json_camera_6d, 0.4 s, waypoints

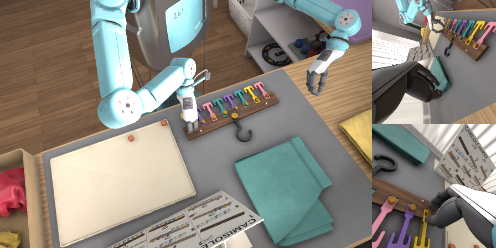R 22 0 967, 5 49 87, 8 87 -49, 20, tips 15 29 125, 24 64 126, 6 64 125. L 455 -118 887, 22 83 51, 86 -41 31, 10, tips 15 -34 124, 21 -59 125, 4 -59 125. Base. Camera 880, -5 -49 -87
{"right": {"position": [0.022, 0.000, 0.967], "rotation": [0.996, -0.093, -0.002, 0.080, 0.867, -0.491], "gripper": 0.020, "thumb": [0.015, 0.029, 0.125], "index": [0.024, 0.064, 0.126], "middle": [0.006, 0.064, 0.125]}, "left": {"position": [0.455, -0.118, 0.887], "rotation": [-0.463, -0.371, 0.805, 0.860, -0.409, 0.307], "gripper": 0.010, "thumb": [0.015, -0.034, 0.124], "index": [0.021, -0.059, 0.125], "middle": [0.004, -0.059, 0.125]}, "base": [0.000, 0.000, 0.000]}

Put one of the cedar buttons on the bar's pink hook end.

{"right": {"position": [0.012, -0.006, 0.947], "rotation": [0.878, -0.436, 0.199, 0.476, 0.755, -0.451], "gripper": 0.020, "thumb": [0.015, 0.028, 0.125], "index": [0.024, 0.065, 0.126], "middle": [0.006, 0.065, 0.125]}, "left": {"position": [0.454, -0.118, 0.886], "rotation": [-0.463, -0.371, 0.805, 0.860, -0.408, 0.307], "gripper": 0.010, "thumb": [0.015, -0.034, 0.124], "index": [0.021, -0.059, 0.125], "middle": [0.004, -0.059, 0.125]}, "base": [0.000, 0.000, 0.000]}
